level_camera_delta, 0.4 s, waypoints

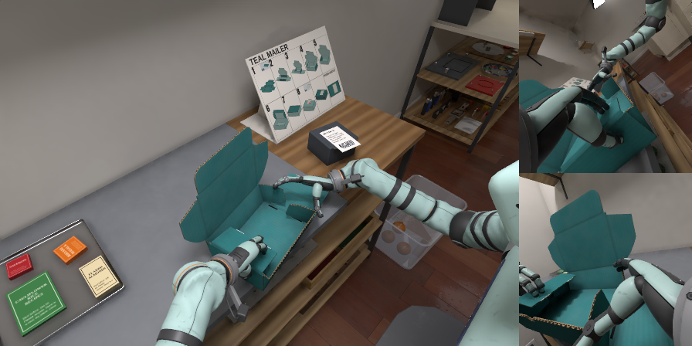R 91 654 578, -60 40 -69, -80 -18 58, 81, tips 15 -31 88, 18 110 90, 4 111 91. L -11 657 406, 20 92 33, -50 39 -78, 47, tips 12 -10 105, 17 -69 106, 3 -70 105. Base. Camera 1575, 0 68 73, 100 0 0

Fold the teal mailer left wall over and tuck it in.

R501503502499499499500t500500501i500500500m499499501 L500501500500500500498t501498500i500501500m500500500 B500500500
